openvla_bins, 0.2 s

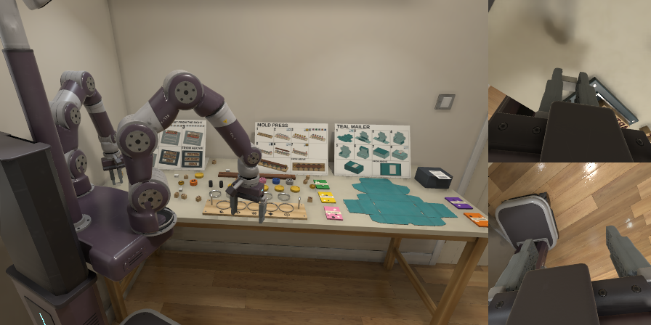R 12 177 891, -1 91 41, 89 19 -40, 94. L -608 89 1249, -2 91 41, 86 -19 47, 21. Base. Camera 674, 1 -91 -41

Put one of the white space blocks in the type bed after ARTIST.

128 128 128 128 128 128 255 152 132 121 129 61 98 44 128 128 128
